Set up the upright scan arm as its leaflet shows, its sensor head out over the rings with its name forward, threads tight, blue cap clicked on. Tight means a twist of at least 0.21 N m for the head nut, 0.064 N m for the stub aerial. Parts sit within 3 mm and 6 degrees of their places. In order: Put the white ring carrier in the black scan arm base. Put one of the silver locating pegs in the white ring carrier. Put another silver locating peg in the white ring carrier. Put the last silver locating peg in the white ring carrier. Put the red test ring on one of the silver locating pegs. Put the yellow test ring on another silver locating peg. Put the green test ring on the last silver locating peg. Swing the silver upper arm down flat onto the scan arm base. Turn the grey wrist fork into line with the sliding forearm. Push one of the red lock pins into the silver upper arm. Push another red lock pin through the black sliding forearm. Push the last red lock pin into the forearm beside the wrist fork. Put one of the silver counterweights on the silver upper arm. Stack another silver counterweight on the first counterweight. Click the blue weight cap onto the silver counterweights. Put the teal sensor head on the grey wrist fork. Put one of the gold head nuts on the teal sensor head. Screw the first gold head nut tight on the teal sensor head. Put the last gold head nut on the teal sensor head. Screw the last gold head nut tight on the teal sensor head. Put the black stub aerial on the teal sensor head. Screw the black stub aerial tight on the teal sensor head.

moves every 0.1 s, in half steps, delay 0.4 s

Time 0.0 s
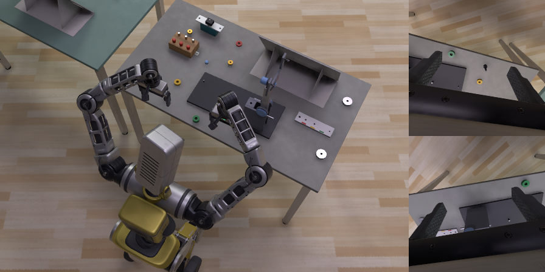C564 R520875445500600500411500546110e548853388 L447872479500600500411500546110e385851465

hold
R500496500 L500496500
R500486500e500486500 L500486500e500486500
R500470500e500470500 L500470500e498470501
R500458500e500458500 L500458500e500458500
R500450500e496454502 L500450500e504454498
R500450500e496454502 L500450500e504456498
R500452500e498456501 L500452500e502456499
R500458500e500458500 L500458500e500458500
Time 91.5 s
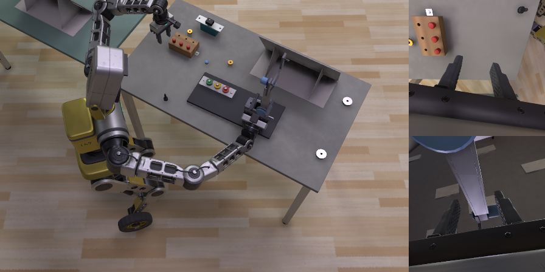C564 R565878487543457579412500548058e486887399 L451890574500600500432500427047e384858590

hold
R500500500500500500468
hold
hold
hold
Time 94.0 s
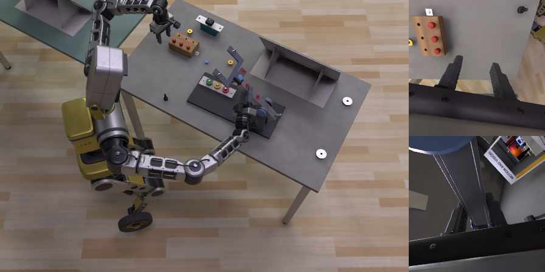C564 R545887503515473595447579530031e487884402 L450890574500600500432500427047e384858590

R490546507479500466500
R493548504479500466500
R496546502479502466500
R500540500481502471500
R502532499487502478500
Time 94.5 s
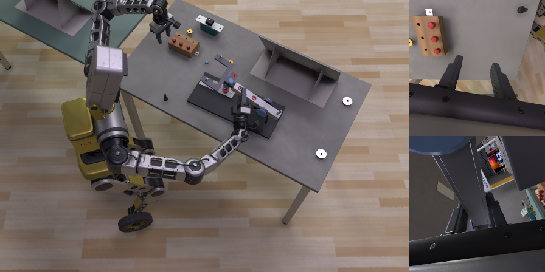C564 R541897505508486599474595515031e487885403 L450890574500600500432500427047e384858590

R504524498489502483500
R504518498492500488500
R505512497495500494500
hold
hold
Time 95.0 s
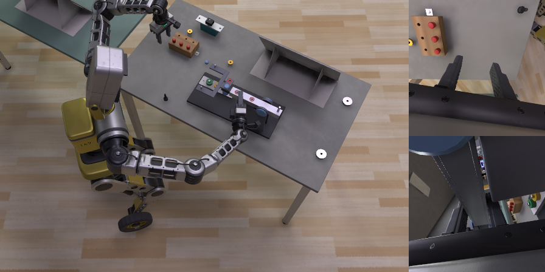C564 R539906506506498600498600502031e487885403 L450890574500600500432500427047e384858590

R505504497498502496524 L500500500500500500497
L500500500500500500507
hold
hold
R498500492 L507500492500492500500
R497500477e498490479 L519498479500476500500
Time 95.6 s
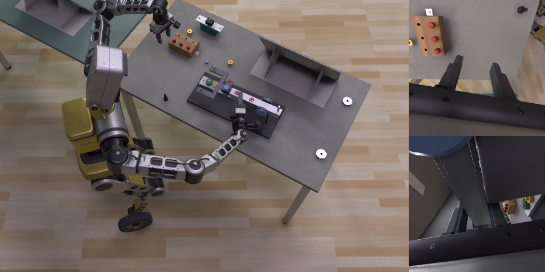C564 R539907506506500600502600500032e487885403 L450890574500600500432500427044e384858590

R497500459 L532498466500466500500
R495500449 L539498456500464500500e541472488
R488502441490500503500 L543498452500462500500
R476502434476500505500 L546494448500462500500
R459498431466500508500 L547496447500462500500
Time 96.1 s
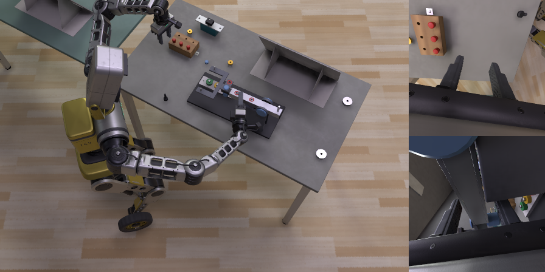C564 R540908504507501600503600499054e487885401 L452890572500600500438500422044e386857590

R446496431463500507500 L546496448500462500500
R437494433463500507500 L546498448499464498500
R434492435462500508500 L546498448499464498500
R436490434462500508500 L547498447500462500500e551474468
R437488431462502508500e450412462 L547496450500462500500
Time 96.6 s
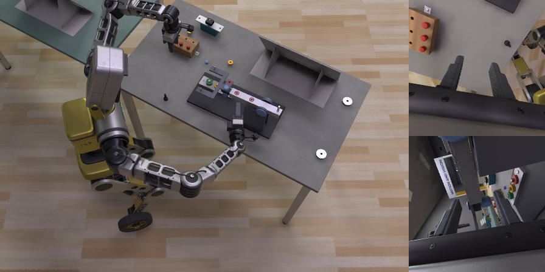C564 R534908487507516599500599484054e484875384 L464889559499600500468500405044e399850586

R440486429461502506500e444424463 L547496450502462499500
R444484427461502506500e443436466 L546498448500462500500
R448482423460500509500e443458461 L547498447499464498500
R453482419460502509500e446484455 L547498447499464498500
R459482413459504507500e449498456 L546500448500462500500
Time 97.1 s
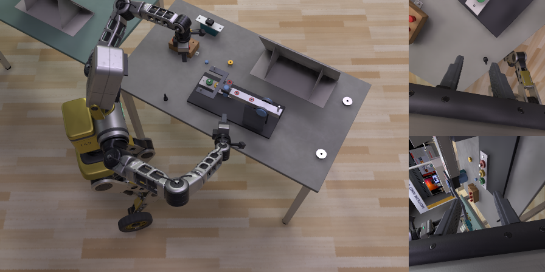C564 R518905469506548587493588452054e472851369 L477888545499600500503500400044e413843578

R465480412460504504500e455508460 L546500448500462500500
R472480409461502506500e466522463 L547502450502464499500
R480478405461504506500e474524470 L548500449502464499500
R487478402460504504500e482526478 L547502447499462498500
R494476403460504504500e492528484 L546504448499462498500
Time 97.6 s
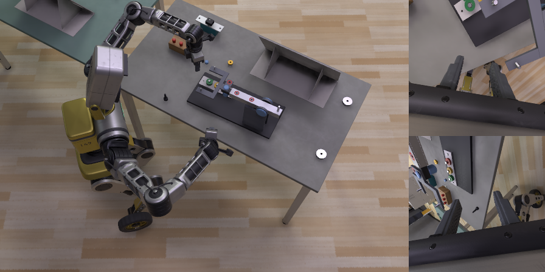C564 R504900448505576565487565425054e457842358 L489888531499600500537500407044e427840566

R504478400459504507500e500522491 L545506451500464500500
R511478401459506507500e508518498 L545506451500464500500
R515478410460506504500e512506505 L539512456499462498500
R517482422460504504500e513486512 L529518468499462498500
R515486445468502503500 L518516482500472500500
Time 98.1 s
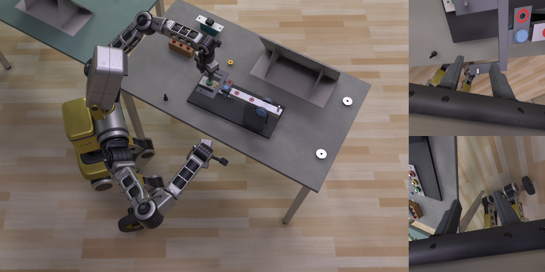C564 R499895423503593536482535408054e450850349 L502888518500600500567500426044e439839551

R507494474483502502500 L507506492500486500500
L501502497
hold
hold
L501520502500502500492
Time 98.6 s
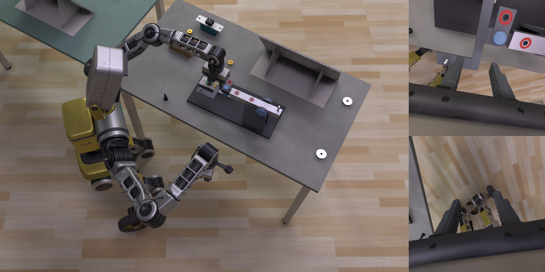C564 R502890402501600503478503403054e452850351 L511891508500600500587500451044e446841539

L500540500
L500552500
L500550500502500499500
L500542500
L500530500
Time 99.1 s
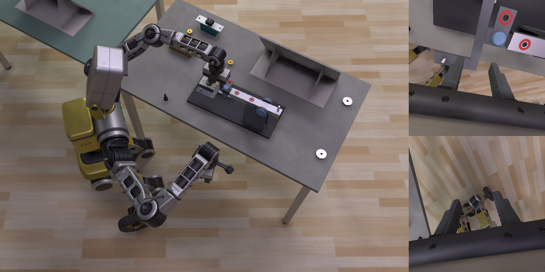C564 R502890401500600501477501403054e453849351 L511893508500600500588500452036e446842539

L501516502
hold
hold
hold
L500500500500500500464
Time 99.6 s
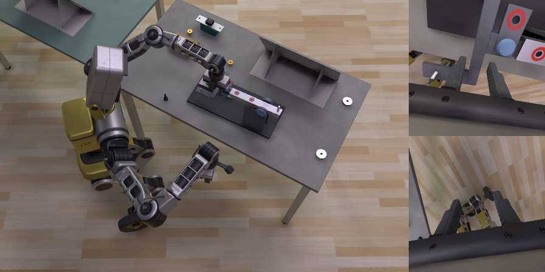C564 R502890401500600501477501403054e453849351 L511905507500600500588500452036e447846541

hold
hold
R502500499
L495500503
L484500508
L464500518
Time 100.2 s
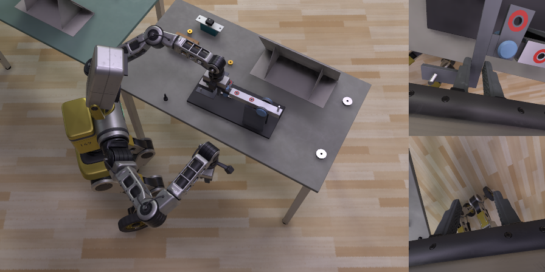C564 R502890401500600500477501403054e453849351 L511905508500600501588501452017e447847541

L445500529
L435500535
L434500537
L440500532
L453500526
